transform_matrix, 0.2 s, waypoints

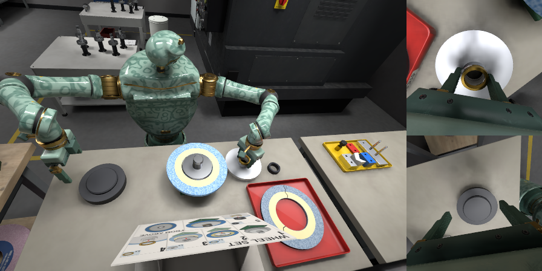R 507 -327 158, 0 -1 -100, -100 5 0, 110. L 507 348 44, -2 0 -100, -92 -39 2, 58. Base. Camera 928 -13 731, -64 21 -74, 21 97 10
right matrix: -0.048 -0.999 -0.004 0.507 -0.999 0.048 -0.007 -0.327 0.007 0.004 -1.000 0.158; gripper: 0.110
left matrix: 0.392 -0.920 -0.022 0.507 -0.920 -0.392 -0.003 0.348 -0.006 0.022 -1.000 0.044; gripper: 0.058
base: 0.000 0.000 0.000

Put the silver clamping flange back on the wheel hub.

right matrix: -0.049 -0.999 -0.002 0.505 -0.999 0.049 -0.006 -0.328 0.006 0.002 -1.000 0.158
left matrix: 0.395 -0.918 -0.017 0.507 -0.919 -0.395 -0.004 0.346 -0.003 0.017 -1.000 0.090; gripper: 0.048
